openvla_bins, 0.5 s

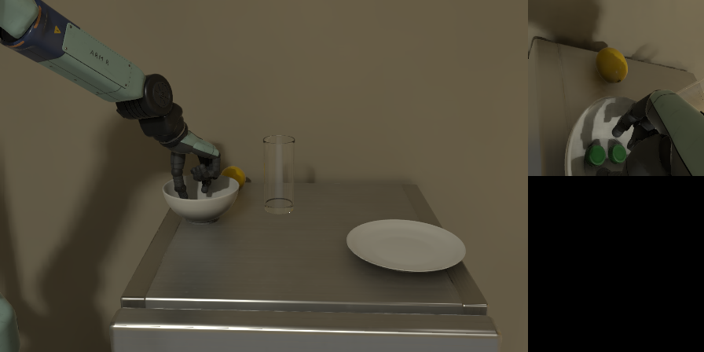R -139 29 1112, 1 94 33, 67 -25 70, 24, tips 15 20 124, 15 74 125, 6 43 74, -10 40 66, -21 39 60. Camera 449, -1 -94 -33

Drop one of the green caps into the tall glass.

128 136 133 128 128 128 63 128 128 128 128 128 128 128 128 128 128 128 128 128 128 128
